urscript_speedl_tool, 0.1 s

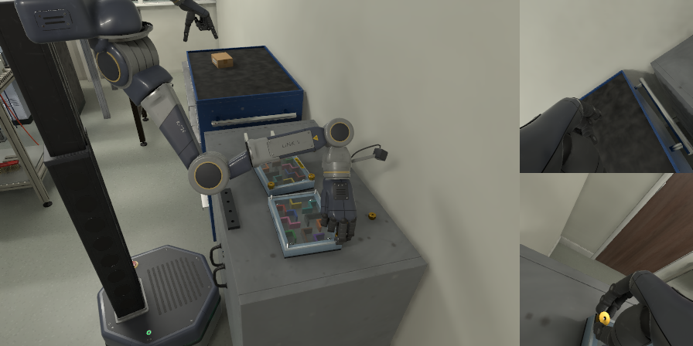R 191 591 548, 1 100 0, 1 0 -100, 11, tips 16 33 124, 24 58 125, 6 60 124, -10 43 56, -22 42 51. L -221 341 1309, 0 100 0, -94 0 -33, 71, tips 15 12 123, 15 -104 124, 6 -44 74, -10 -41 66, -21 -39 60. Base. Camera 643, 0 60 80, 100 0 0

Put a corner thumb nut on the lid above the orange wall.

speedl(in_tool([0.000, -0.006, 0.001, -0.05, -0.05, 0.28]), a=5) # right
rq_move(255) # right
set_thumb([0.000, 0.000, 0.000]) # right
set_index([0.000, 0.000, 0.000]) # right
set_middle([0.000, 0.000, 0.000]) # right
set_ring([0.000, 0.000, 0.000]) # right
set_little([0.000, 0.000, 0.000]) # right
speedl(in_tool([0.000, 0.000, 0.000, 0.00, 0.00, 0.00]), a=5) # left
rq_move(66) # left
set_thumb([0.000, 0.000, 0.000]) # left
set_index([0.000, 0.000, 0.000]) # left
set_middle([0.000, 0.000, 0.000]) # left
set_ring([0.000, 0.000, 0.000]) # left
set_little([0.000, 0.000, 0.000]) # left
set_base([0.000, 0.000, 0.00])
